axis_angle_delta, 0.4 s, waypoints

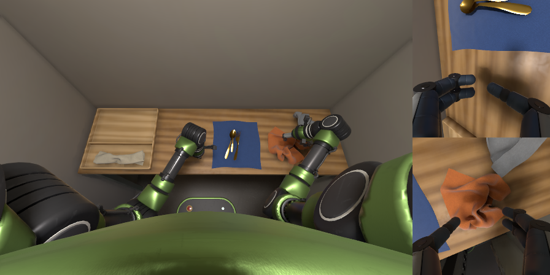R 427 -433 126, 12 -18 -98, -25 -96 15, 74, tips 0 -46 145, 12 45 147, -12 45 147. L 434 22 78, 51 -13 -85, -85 8 -52, 18, tips 0 18 130, 12 -17 131, -12 -17 130. Base. Head 0 66. Camera 92 -1 918, 41 0 -91, 0 -100 0

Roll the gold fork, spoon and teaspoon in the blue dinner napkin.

right position: 1.2 5.8 -0.2; rotation: 0.63 0.44 0.64 5.1; gripper: 7.4; thumb: 0.0 0.0 0.0; index: 0.0 0.0 0.0; middle: 0.0 0.0 0.0
left position: -1.6 0.5 0.0; rotation: -0.30 0.32 0.90 20.2; gripper: 1.8; thumb: 0.0 0.0 0.0; index: 0.0 0.0 0.0; middle: 0.0 0.0 0.0
base: 0.0 0.0 0.0
head: 0.1 0.0
